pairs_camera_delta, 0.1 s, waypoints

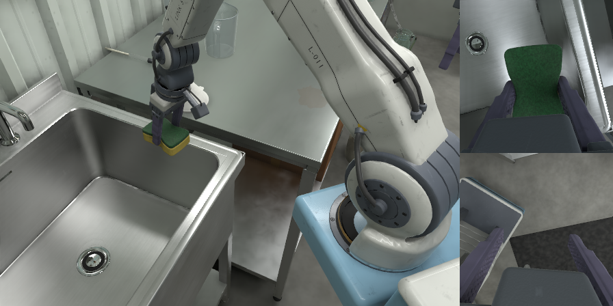R 486 -213 797, -1 70 72, 68 -51 52, 80. L -146 -47 837, -22 56 80, 60 -57 56, 49. Camera 1571, 2 -70 -72

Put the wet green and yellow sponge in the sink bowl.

R: position x=+0 y=+1 z=+0 rotation rx=+0.0 ry=+0.4 rz=+0.3 | L: position x=-98 y=+63 z=-21 rotation rx=-0.3 ry=-2.7 rz=-2.3 grip=-1
